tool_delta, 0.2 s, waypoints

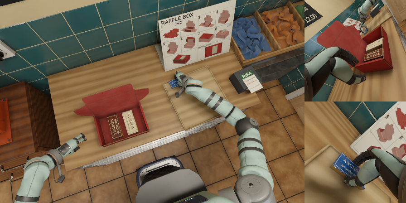R 153 988 427, -3 100 8, -32 -9 94, 43, tips 13 12 104, 18 66 105, 3 70 105. L -316 857 68, 15 96 21, -57 26 -77, 35, tips 12 -16 104, 18 -63 105, 3 -64 105. Base. Camera 1010, 0 95 30, 100 -1 0

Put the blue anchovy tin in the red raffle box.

R499516504500500501485t502528493i499481496m500491499 L499499501500500500499t500500500i500500500m500500500
